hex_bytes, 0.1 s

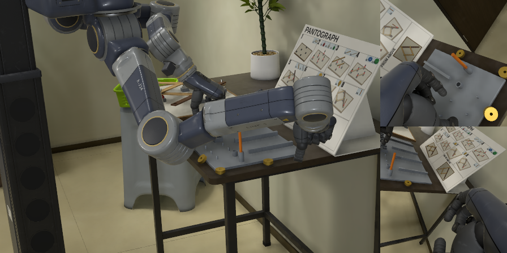R 203 496 1232, -8 95 30, 33 -26 91, 16, tips 18 25 107, 17 68 108, 6 43 74, -10 40 66, -22 39 60. L 21 534 1561, -1 100 0, -99 -1 13, 22, tips 15 -21 125, 15 -73 126, 6 -43 74, -10 -40 66, -22 -39 60. Base. Camera 629, -2 33 94, 100 6 0

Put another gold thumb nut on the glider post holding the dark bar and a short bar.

800800800800800800D4E8008008008008008008008008008008008008008008009177B480A8107EE7E4C59800800800800800800800800800800800800800800800800800800
